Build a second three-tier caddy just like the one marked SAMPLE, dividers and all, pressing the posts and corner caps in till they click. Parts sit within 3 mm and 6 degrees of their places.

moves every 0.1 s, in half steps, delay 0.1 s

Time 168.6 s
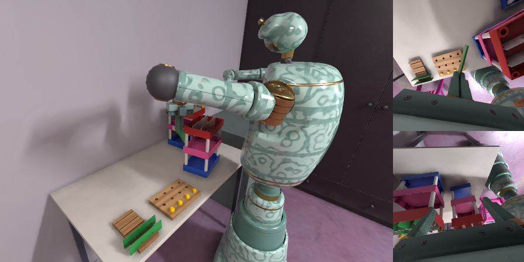C525 R545597559479586455590500457110e628542569 L485591446500600500591500542002e480525376

L552472590500466500500
L557474590500466500500
L559476590502466499500
L561480589503468500500
L561484589503468500500
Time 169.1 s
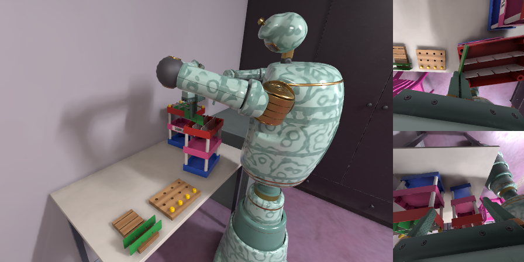C525 R545597559479586455590500457110e628542569 L500583471501600500573500569002e482522402

L559492586503470500500
L558502584500470500500
L553518578501472502500
L545530566503476500500
L529536548503486500500
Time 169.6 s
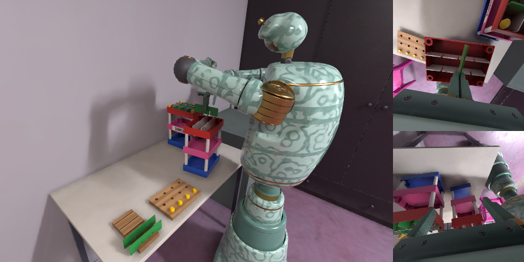C525 R545597559479586455590500457110e628542569 L516583494500600499550501587002e493524427

L514532530503494500500
L502520513
L500506503
hold
hold
